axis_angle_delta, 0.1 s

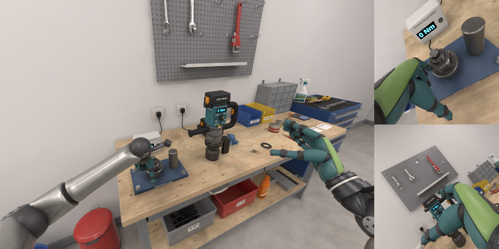R 557 -114 375, 38 92 4, 84 -37 40, 96, tips 15 -12 123, 21 106 124, 4 106 125, -13 107 122, -28 104 102. L 582 346 89, -1 -13 -99, -72 -69 9, 73, tips 15 12 123, 10 -107 122, 6 -43 74, -10 -40 66, -21 -39 60. Camera 137 28 584, 86 27 -43, 30 -95 0

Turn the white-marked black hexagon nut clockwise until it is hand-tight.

right position: 0.0 0.0 0.0; rotation: 0.58 0.28 0.77 0.1
left position: 0.2 0.0 0.1; rotation: -0.31 -0.55 -0.77 0.2; gripper: 7.5; thumb: 0.0 0.0 0.0; index: 0.3 -0.5 -0.2; middle: 0.0 0.0 -0.1; little: 0.0 -0.1 -0.1
